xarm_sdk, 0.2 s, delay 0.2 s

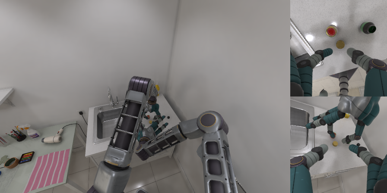R 635 314 160, 86 31 -42, 48 -78 40, 71, tips 0 -51 232, 37 164 207, 0 48 235, -37 164 207. L 775 358 80, -1 3 -100, 34 -94 -4, 47, tips 0 43 231, 37 -160 211, 0 -33 232, -37 -160 211. Camera 54 43 1057, 67 35 -65, 46 -89 0
right.set_servo_cartesian([635.0, 314.0, 159.6, 136.1, -54.9, 69.4])
right.set_gripper_position(299)
right.move_thumb(0.0, -51.1, 231.6)
right.move_index(36.8, 164.4, 206.6)
right.move_middle(0.0, 48.2, 234.5)
right.move_ring(-36.8, 164.4, 206.6)
left.set_servo_cartesian([775.0, 358.5, 79.8, -177.9, 0.0, 19.9])
left.set_gripper_position(200)
left.move_thumb(0.0, 43.1, 231.1)
left.move_index(36.8, -159.8, 210.6)
left.move_middle(0.0, -32.6, 232.5)
left.move_ring(-36.8, -159.8, 210.6)

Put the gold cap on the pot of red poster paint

right.set_servo_cartesian([621.5, 365.7, 146.9, 146.0, -65.2, 44.8])
right.set_gripper_position(298)
right.move_thumb(0.0, -51.6, 231.3)
right.move_index(36.9, 164.2, 207.4)
right.move_middle(0.0, 48.5, 234.6)
right.move_ring(-36.9, 164.2, 207.4)
left.set_servo_cartesian([775.0, 358.8, 79.7, -177.9, 0.1, 19.8])
left.set_gripper_position(238)
left.move_thumb(0.0, 43.6, 231.9)
left.move_index(36.9, -165.5, 205.0)
left.move_middle(0.0, -41.3, 234.4)
left.move_ring(-36.9, -165.5, 205.1)
